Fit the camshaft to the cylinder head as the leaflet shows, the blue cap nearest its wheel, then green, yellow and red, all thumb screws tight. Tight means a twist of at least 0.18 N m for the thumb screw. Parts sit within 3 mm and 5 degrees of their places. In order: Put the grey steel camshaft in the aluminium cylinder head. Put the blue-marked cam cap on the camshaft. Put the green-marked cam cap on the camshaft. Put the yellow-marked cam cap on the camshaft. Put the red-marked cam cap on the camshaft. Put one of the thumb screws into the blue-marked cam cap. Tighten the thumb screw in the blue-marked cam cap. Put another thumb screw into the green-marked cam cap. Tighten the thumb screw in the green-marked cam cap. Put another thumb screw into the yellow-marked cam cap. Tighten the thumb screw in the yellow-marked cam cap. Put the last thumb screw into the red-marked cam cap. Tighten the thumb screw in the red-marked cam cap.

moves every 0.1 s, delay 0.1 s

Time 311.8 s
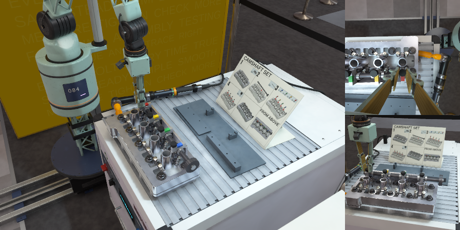C539 R462701524501600500465500594025e424509555

R500501500500544500500
R500501500500543500500
R500500500499534500500
R500500500501519500500
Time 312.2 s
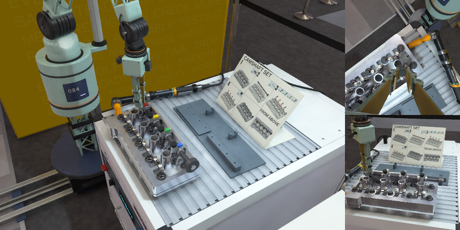C539 R462702524500600500525500597025e424509555

hold
hold
hold
R500499500500500500512
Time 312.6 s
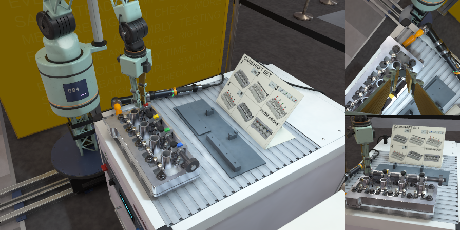C539 R462702524500600500547499588024e424509554

hold
hold
hold
hold
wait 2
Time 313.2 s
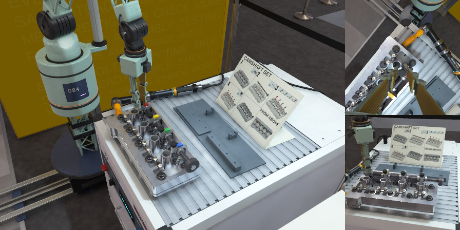C539 R462702524500600500547499588036e424509554

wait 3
R500489500
R500475500499500499500
R500460500496500495500
R501452499492500491524
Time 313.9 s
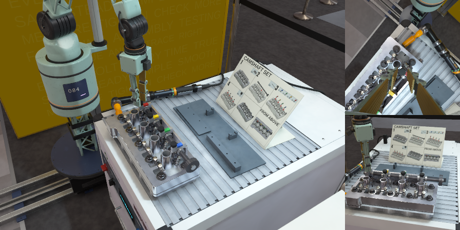C539 R462697524501600500547500588036e421507557

R502450498491500489500
R502452498491500489500
R503464497493500492500
R501475499496500495500
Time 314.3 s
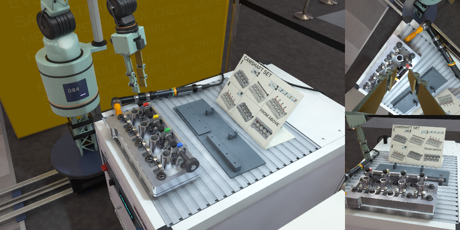C539 R463677523515598488547504588049e402494573

R502488499
R501496499
hold
hold
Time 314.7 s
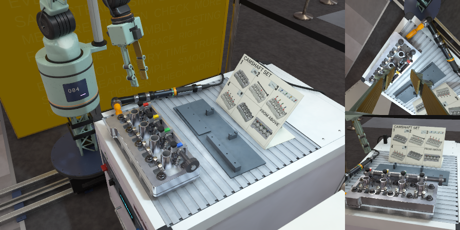C539 R463670523519597484547505588060e395491578

hold
hold
hold
hold
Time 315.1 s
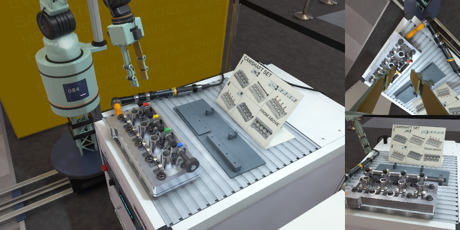C539 R463671523519597485547505588060e396491578

hold
hold
hold
hold
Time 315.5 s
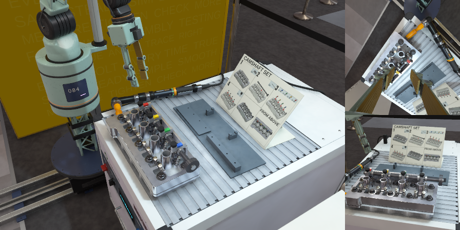C539 R463671523519597485547505588060e396491578

done
